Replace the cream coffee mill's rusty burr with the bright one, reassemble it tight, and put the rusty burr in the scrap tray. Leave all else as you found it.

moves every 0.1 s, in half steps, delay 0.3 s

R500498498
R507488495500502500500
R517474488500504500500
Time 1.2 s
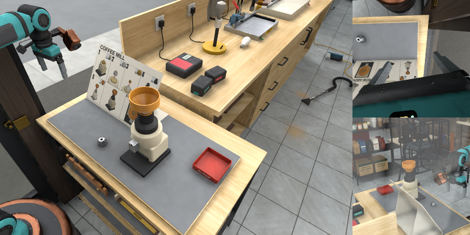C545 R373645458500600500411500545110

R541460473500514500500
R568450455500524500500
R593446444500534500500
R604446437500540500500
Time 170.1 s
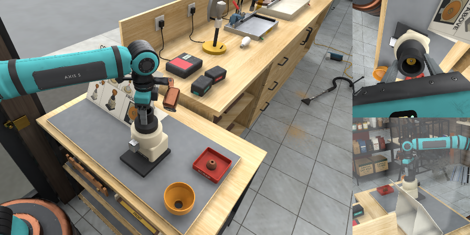C545 R477647398500600500496500600066

R498496498502368500500
R498496498502368500500
R498496498500368500500
R496498500500368500500
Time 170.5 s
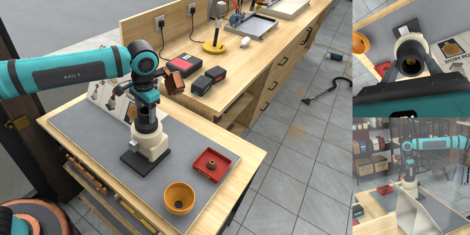C545 R477647398500600499424501566066

R496498500500368500500
R496498500500368502500
R498496500500368502500
R498496500500368502500
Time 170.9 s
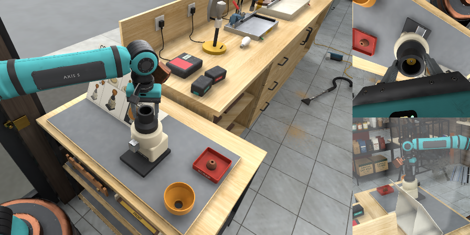C545 R477647398501600500401501490066

R498496500500368500500
R498498498500376500500
R498498498500412500500
hold
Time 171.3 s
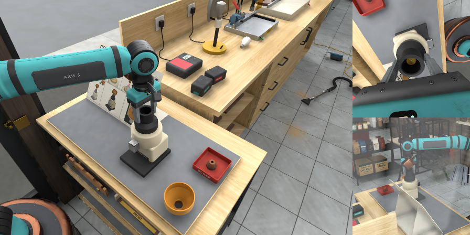C545 R477647398500600500440500420066

hold
R496496500
hold
R496496500500502500481
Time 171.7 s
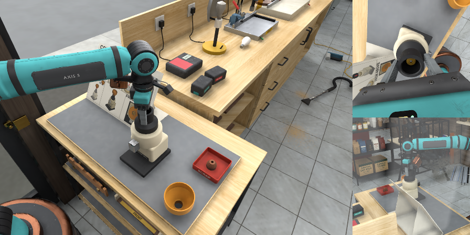C545 R477647398500600500494500400066

R498498500500508500500
R498498500500522500500
R498498498500558500500
R498498498500596500500
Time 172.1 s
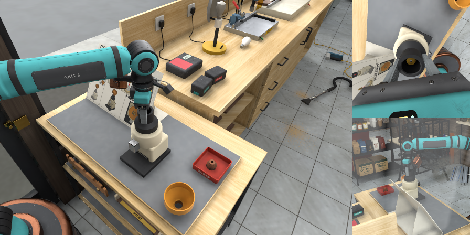C545 R477647398500600500494500400057

R498498498500622500500
R498498498500630500500
R498498498500632500500
R496498498500632500500
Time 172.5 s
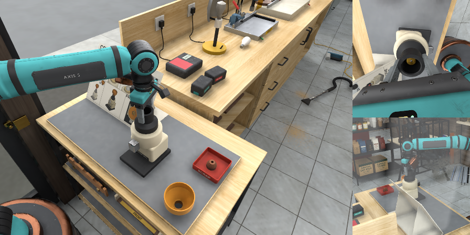C545 R477647398500600500456500410057

R496498498500632500500
R496498498500632500500
R496498498500634500500
R496498498500634500500
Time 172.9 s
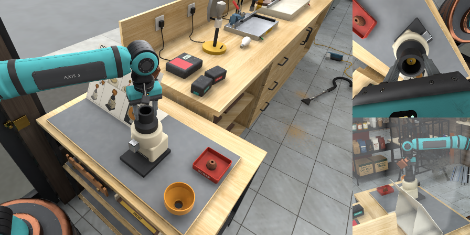C545 R477647398500600500404500471057

R496498498500632500500
R496498498500632500500
R496498498500632500500
R496498498500634500500
